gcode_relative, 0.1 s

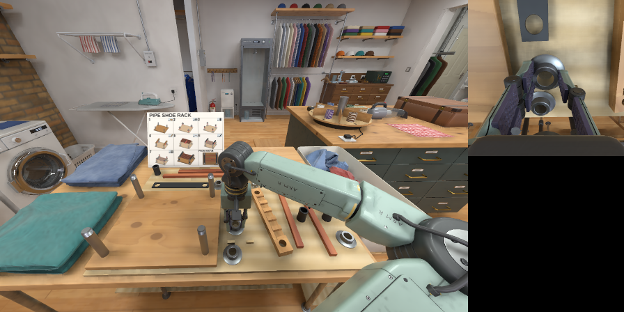R 543 -133 60, 0 0 -100, -31 -95 0, 33. Base. Camera 241 -28 510, 81 -26 -52, -31 -95 0

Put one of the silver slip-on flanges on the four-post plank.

G91 G1 X7.6 Y17.8 Z10.7 A0.0 B0.0 C0.0 S0.0
